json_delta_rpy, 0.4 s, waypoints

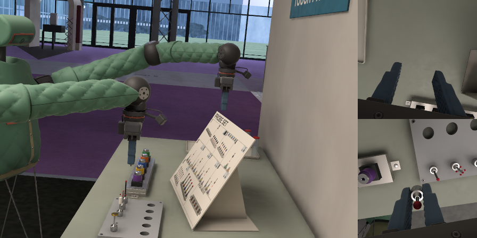R 735 -218 982, 0 0 -100, 36 -93 0, 16. L 873 328 1093, 0 0 -100, 30 -95 0, 46. Base. Camera 1301 -1465 1375, -32 93 -19, 94 34 8

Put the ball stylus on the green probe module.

{"right": {"position": {"x": -43.2, "y": 144.9, "z": -4.0}, "rotation": {"roll": 0.3, "pitch": -0.2, "yaw": 20.4}, "grip": 0.00}, "left": {"position": {"x": -0.1, "y": 0.9, "z": -0.4}, "rotation": {"roll": 0.0, "pitch": -0.1, "yaw": 0.0}}}
